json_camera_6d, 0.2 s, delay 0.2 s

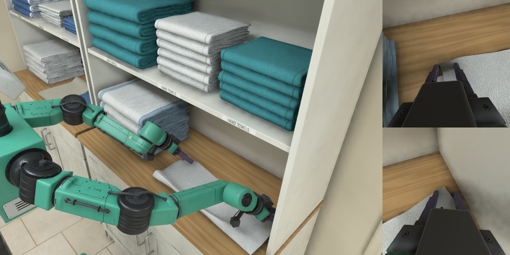R 286 296 989, 66 43 61, 31 58 -75, 39. L -16 128 1241, 57 49 66, 52 41 -75, 39. Camera 810, 0 -84 -55
{"right": {"position": [0.286, 0.296, 0.989], "rotation": [0.681, -0.688, -0.250, 0.312, 0.582, -0.751], "gripper": 0.039}, "left": {"position": [-0.016, 0.128, 1.241], "rotation": [0.634, -0.773, 0.024, 0.523, 0.406, -0.750], "gripper": 0.039}}

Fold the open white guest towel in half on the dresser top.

{"right": {"position": [0.285, 0.301, 0.996], "rotation": [0.688, -0.677, -0.262, 0.306, 0.598, -0.741], "gripper": 0.020}, "left": {"position": [-0.015, 0.136, 1.243], "rotation": [0.625, -0.780, 0.032, 0.521, 0.386, -0.761], "gripper": 0.020}}
